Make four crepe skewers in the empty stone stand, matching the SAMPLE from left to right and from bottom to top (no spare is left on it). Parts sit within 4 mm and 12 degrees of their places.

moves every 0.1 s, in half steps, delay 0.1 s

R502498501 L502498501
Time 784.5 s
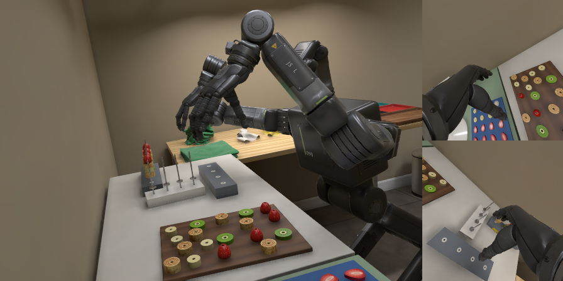C514 R480559556498600500408498462096t515488623i521606624m504606625r487607622l472604602e497560625 L500540435501600501593499538096t515512623i521394624m504394625r487393622l472396602e567552423

R504492501 L504492501
R504482501e506484502 L506480502e502486504
R506466502499500502500e511468506 L508464503499500502500e506472509
R508454503e515456507 L508454503e504462511
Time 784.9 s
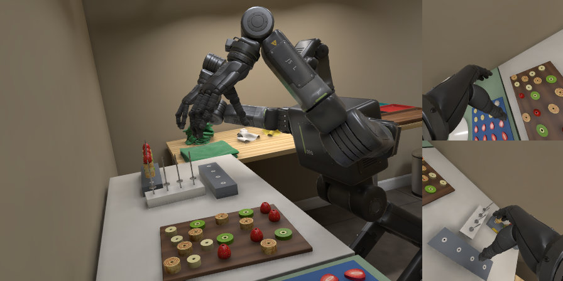C514 R480557556499600500408499462096t515488623i521606624m504606625r487607622l472604602e497559625 L500538435501600501593498538096t515512623i521394624m504394625r487393622l472396602e567551423

R505450504e515450504 L504450501e498458516
R501446498e513448500 L502444501e498454519
R501454498e510456500 L500456500e499460514
R500464500e510464503 L500466500e501470508
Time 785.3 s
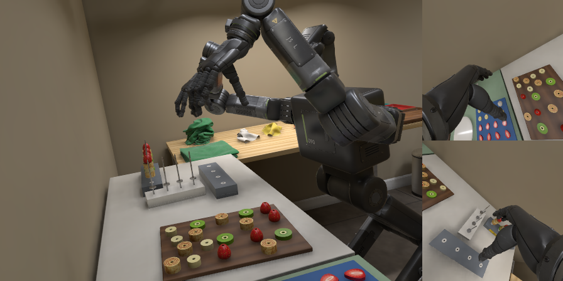C514 R481545557498600499408498462096t515488623i521606624m504606625r487607622l472604602e500548626 L501526435500600501593499538096t515512623i521394624m504394625r487393622l472396602e567541427

R502462501e510460503 L501462498e503466510
R503456500e512454504 L502454501e501460511
R503452500e512452504 L503452502e501458511
R502454501e510452503 L502456501e501458511
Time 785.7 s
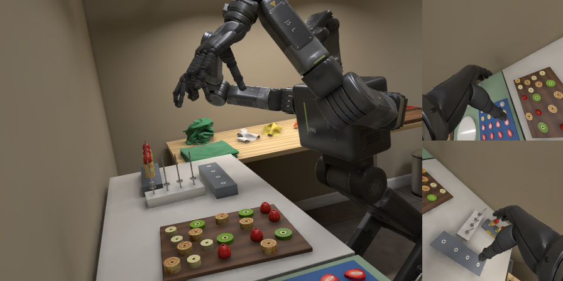C514 R481537557498600499408498462096t515488623i521606624m504606625r487607622l472604602e503539626 L501517435500600501593499538096t515512623i521394624m504394625r487393622l472396602e567533429

R500458500e510456503 L501458498e500460510
R500462500e509460502 L498462499e501466508
R500460500e507458500 L500460500e498464509
R501456498e507454500 L500456500e497460510
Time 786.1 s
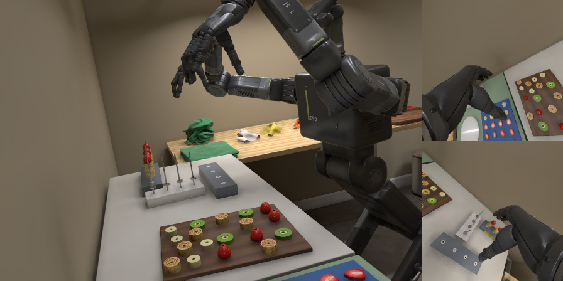C514 R481529557498600499408498462096t515488623i521606624m504606625r487607622l472604602e505529627 L501510435501600501593499538096t515512623i521394624m504394625r487393622l472396602e567524432

R501458498e508454503 L502460501e496462509
R502468501e506460505 L501468498500500500500e498472506
R502480501e505472504 L501480498
R500492500500500500500
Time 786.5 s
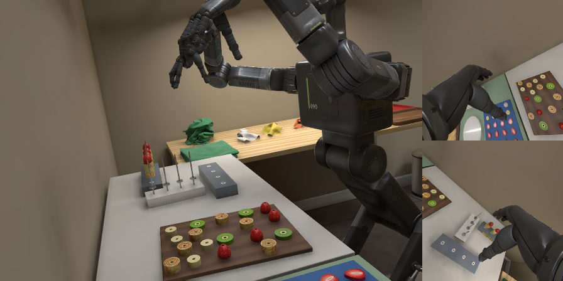C514 R480520556498600499408498462096t515488623i521606624m504606625r487607622l472604602e506520628 L500501435501600501593499538096t515512623i521394624m504394625r487393622l472396602e567516433

hold
hold
hold
hold
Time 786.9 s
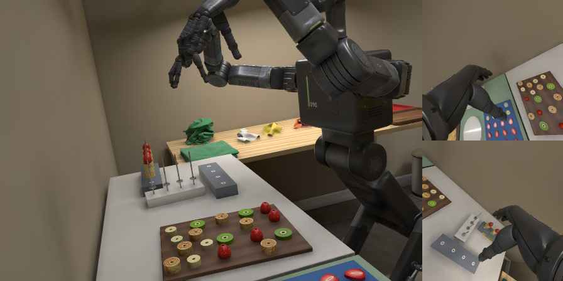C514 R480520556498600499408498462096t515488623i521606624m504606625r487607622l472604602e507518628 L500501435501600501593499538096t515512623i521394624m504394625r487393622l472396602e567516433

B500501500
B502508500
B505521500
B508534500
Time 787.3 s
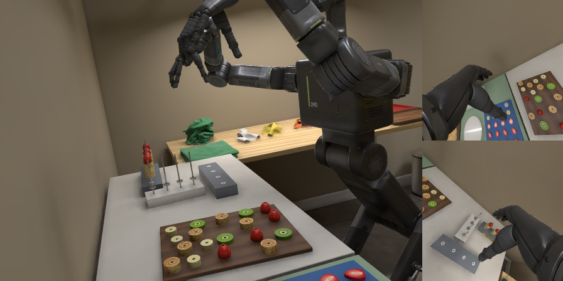C514 R480520556498600499408498462096t515488623i521606624m504606625r487607622l472604602e507518627 L500500434501600500593499538096t515512623i521394624m504394625r487393622l472396602e567515432

B511545500
L505502484 B513552500
B514555500
B513554500
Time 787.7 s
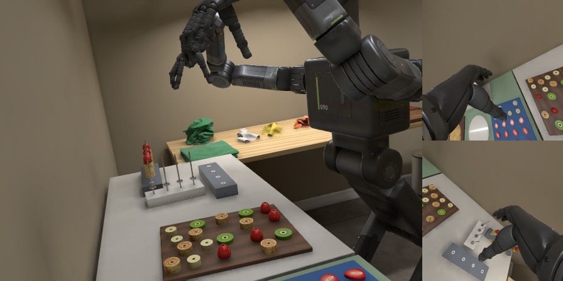C514 R484520532498600500408498462096t515488623i521606624m504606625r487607622l472604602e509518607 L503501411501600501593499538096t515512623i521394624m504394625r487393622l472396602e570516413

B512549500
B509540500
B507530501
B504516500
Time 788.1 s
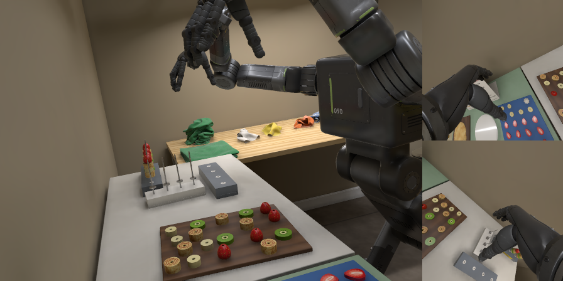C514 R486520512498600500408498462096t515488623i521606624m504606625r487607622l472604602e513518587 L506501390501600501593499538096t515512623i521394624m504394625r487393622l472396602e573515392

hold
hold
hold
hold
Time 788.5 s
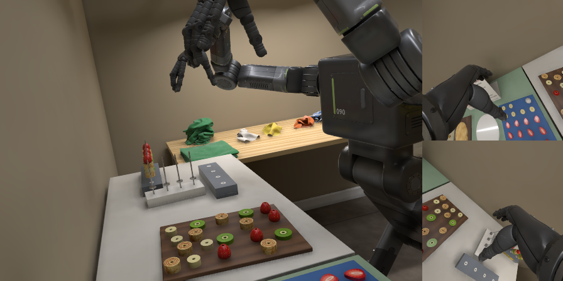C514 R486520512498600499408498462096t515488623i521606624m504606625r487607622l472604602e513519583 L506501390501600501593499538096t515512623i521394624m504394625r487393622l472396602e573515388

hold
hold
hold
R503498502
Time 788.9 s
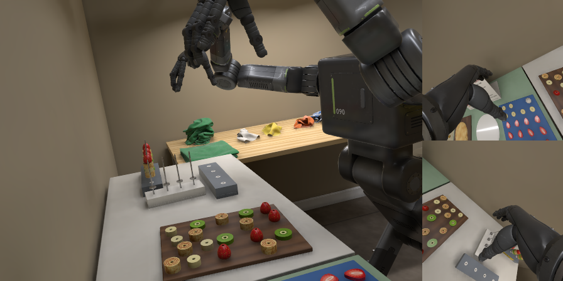C514 R487520510498600500408498462096t515488623i521606624m504606625r487607622l472604602e513518582 L506501389501600501593499538096t515512623i521394624m504394625r487393622l472396602e573515388

hold
hold
hold
Ri499500500m500493500r500499500
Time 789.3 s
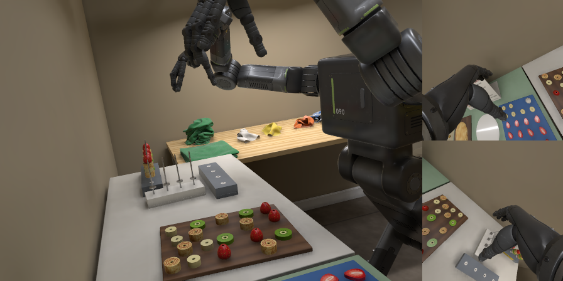C514 R487520511498600499408498462096t515488623i521606624m504606625r487607622l472604602e513518582 L506501389501600501593499538096t515512623i521394624m504394625r487393622l472396602e573515388

Ri497500500m500467494r500480501l501492504
Ri495500500m501445473r501448487l503463506
Rm502451457r502438457l507439486
Ri497500500m502475462r502461448l506449460
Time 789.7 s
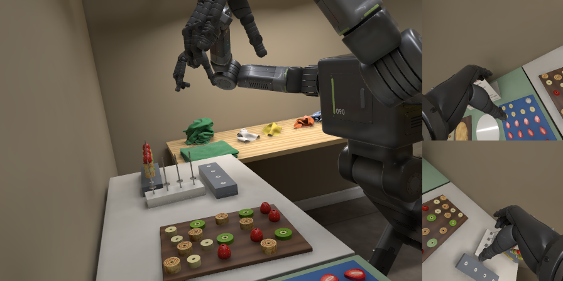C514 R487520511498600499408498462078t515488623i517605624m505558608r488565615l474577609e513518582 L506501389501600501593499538096t515512623i521394624m504394625r487393622l472396602e573515388

Rm501493480r501488463l504476457
Rm500498493r501499488l500497473
Rm500499495r500500498l500500490
R502500501t500502501i500498501r500500498l500500496 L507498500
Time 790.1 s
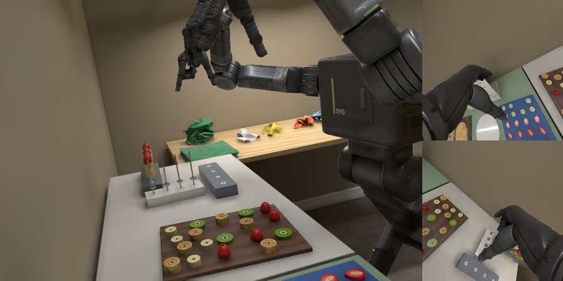C514 R487520511498600499408498462071t515488623i515605624m506543578r490540569l478539562e513518582 L506501389501600501593499538096t515512623i521394624m504394625r487393622l472396602e573515388

R499514512497504500500e510504523 L527498501e523498480
R494534528493510500500r500500498e522512547 L552496502e548492461
R489552544487518500500e530530566 L580494504e573488448
R483566555484522501500t500504501i500497501 L599494505e588486444
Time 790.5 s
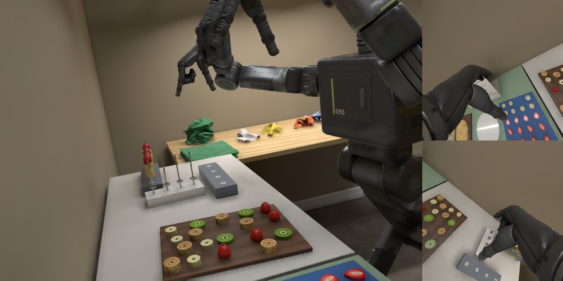C514 R485525514498600496406497467068t515490624i515602625m506543575r490540567l478539560e515519587 L513501389501600501593499538096t515512623i521394624m504394625r487393622l472396602e578515384

R481576561483524499500t500510501i500492501 L609500503e599488447
R480576563483524499500t500513500i500489500 L609500503e600490455
R477578563483526499500i500490499 L609500503e595492465
R480576563482526501500t500508499i500491499 L604496502501502498500e591490474
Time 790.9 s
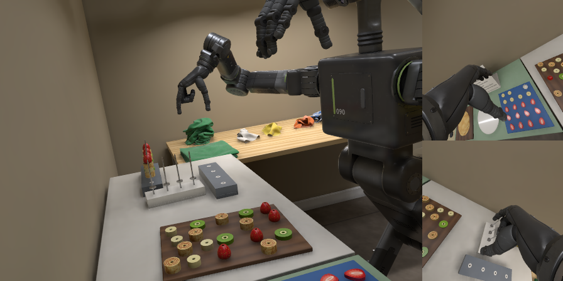C514 R480542526497599484401494485050t515502625i515591626m506543575r490540567l478539560e525529603 L536501390500600500593500538096t515512623i521394624m504394625r487393622l472396602e599513372

R480580563482526501500t500511500i500489500 L594496502e583494480
R480578563482526501500t500514500i500487500 L580496501e570494488
R480574563483526499500t500512500i500489500 L557496501e550496493
R480570563483524499500t500508500i500495500 L534498501e532496497
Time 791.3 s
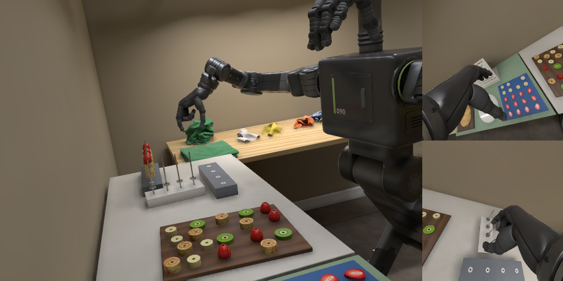C514 R476559539492596472400493505030t515515624i515577625m506543575r490540567l478539560e539534617 L555501391500600500593499537096t515512623i521394624m504394625r487393622l472396602e617511368

R481562554484522501500t500501500i500497500 L514498501
R483550545487518500500t500502500 L503498500
R488536531492514501500t500501500i500497500r500501499l501501499
R491522521494510501500t500507499i500491499m500500498r500501498l501501498
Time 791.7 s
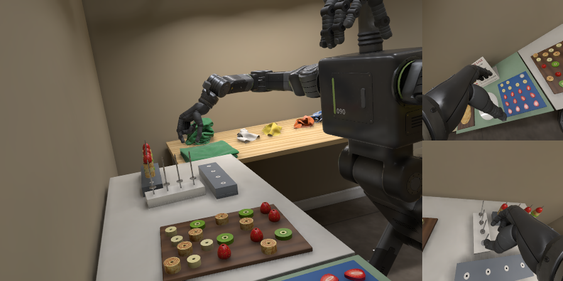C514 R472571550487592463402495520023t515520624i515573625m506543575r490540567l478539560e550533623 L558500391501600501593499537096t515512623i521394624m504394625r487393622l472396602e621511367

Rt500501500i500499500m500501500r500500499l501500500
R499502502i500502500l500500501
Rm500500501r500500501
hold
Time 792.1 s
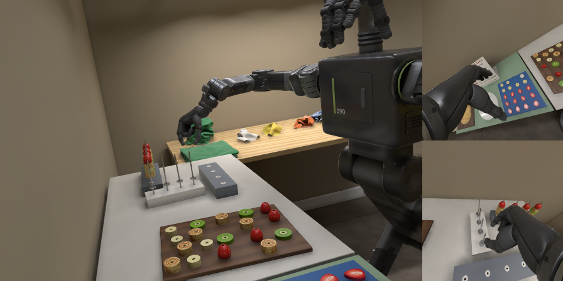C514 R471573551486591462403495523021t515522624i515571625m506544574r490540566l479539560e552532624 L558500391501600501593499537096t515512623i521394624m504394625r487393622l472396602e621511367

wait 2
R500496497
L500498497
hold
R498498499
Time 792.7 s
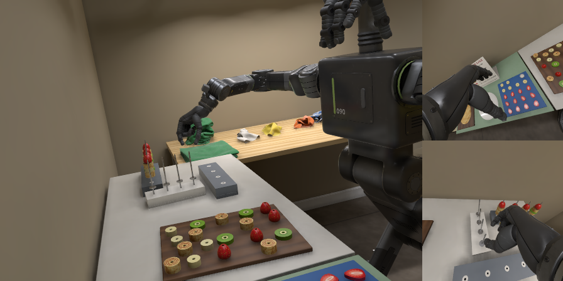C514 R471573551486591462403495523021t515521624i515572625m506543574r490540566l479539560e552532624 L558500391501600501593499537096t515512623i521394624m504394625r487393622l472396602e621511368

hold
hold
R498512493
R497528488
R497550485
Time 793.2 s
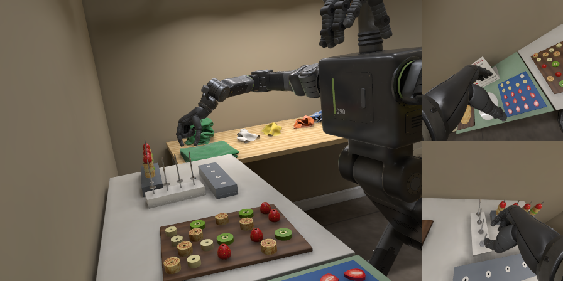C514 R471574551486591462403495523021t515521624i515572625m506543574r490540566l479539560e552533624 L558500391501600501593499537096t515512623i521394624m504394625r487393622l472396602e621511368

R497568488
R498586493
R500594497
R500586500
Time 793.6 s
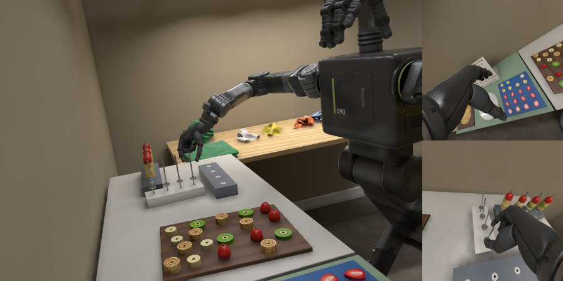C514 R470591548486591462403495523021t515521624i515572625m506543574r490540566l479539560e549535622 L558500391501600501593499537096t515512623i521394624m504394625r487393622l472396602e621511368

R500570500
R501548498
R501526498
R500512500
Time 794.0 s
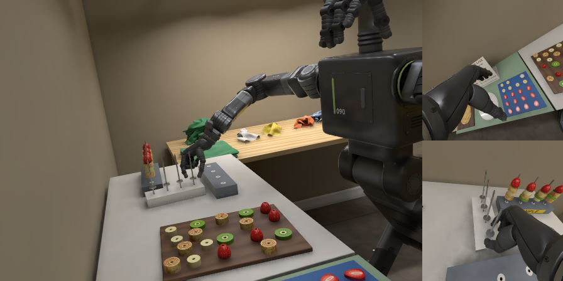C514 R470604548486591462403495523021t515521624i515572625m506543574r490540566l479539560e547539621 L558500391501600501593499537096t515512623i521394624m504394625r487393622l472396602e621511368

R500504500
hold
hold
Rt500506500i500495500
Rt500512500i500490500
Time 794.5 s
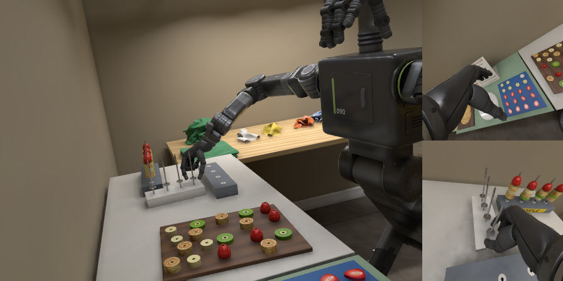C514 R470605548486591462403495523021t515521624i515572625m506543574r490540566l479539560e546539621 L558500391501600501593499537096t515512623i521394624m504394625r487393622l472396602e621511368

Rt500512500i500489500
Rt500502500i500498500
Rt501504498i501495498m500500498r500500498l500500498
Rt501509497i501491497m500500497r500500497
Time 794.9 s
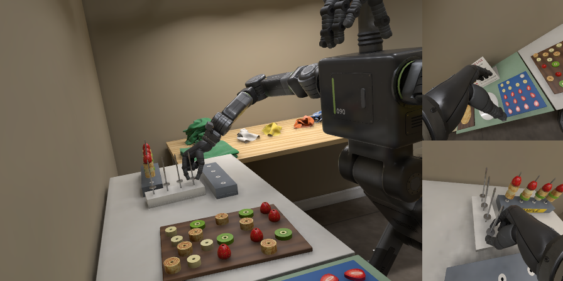C514 R470605548486591462403495523010t515529625i515565626m506543574r490540566l479539560e546539621 L558500391501600501593499537096t515512623i521394624m504394625r487393622l472396602e621511368

Rt501511497i501490497m500500497r500500497l501500497
Rt501511497i501490497m500500497r500500497
Rm500500497r500500497l501501497
Rm500500497r500500497
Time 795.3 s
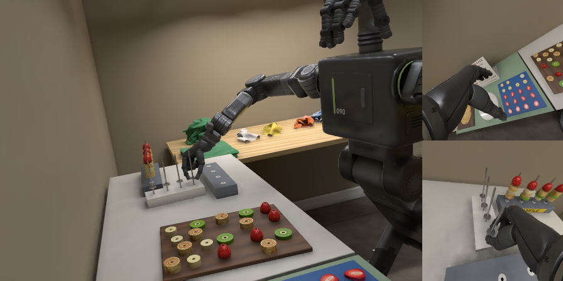C514 R470605548486591462403495523009t515530624i515564625m506544570r490540562l479540557e546539621 L558500391501600501593499537096t515512623i521394624m504394625r487393622l472396602e621511368

Rm500500497r500500497l500500498
R500488500m500500497r500501497l500500498
R500470500
R501454498m500500497r500501498l500501498
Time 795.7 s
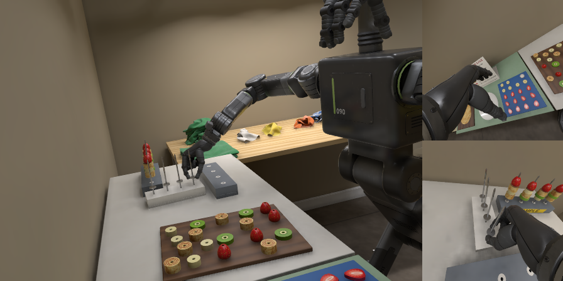C514 R470604548486591462403495523009t515530624i515564625m507544566r490541559l479540554e546539621 L558500391501600501593499537096t515512623i521394624m504394625r487393622l472396602e621511368

R506446495500496500500
R522452491500488500500
R542464484502476501500t500510497m500501498r500501499l500501499
R556478480502468501500
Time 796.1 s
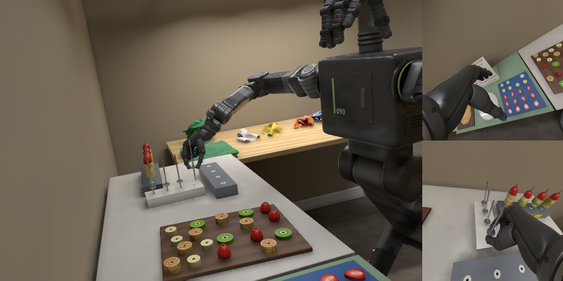C514 R472595548487591462402495520009t515530624i515564625m507544564r490541557l478541552e549536623 L558500391501600501593499537096t515512623i521394624m504394625r487393622l472396602e621511368

R563490477502464501500
R561500476503464500500r499501499
R560506478504466501500
R553508480502468501500
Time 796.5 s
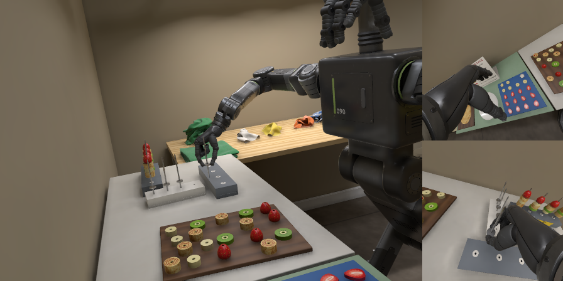C514 R485592543496592461400494494009t515530624i515564625m507545562r490542556l478542551e555532626 L558500391501600501593499537096t515512623i521394624m504394625r487393622l472396602e621511368

R546508482500472500500
R535508487500478500500
R524506491502486501500
R515504494500492500500
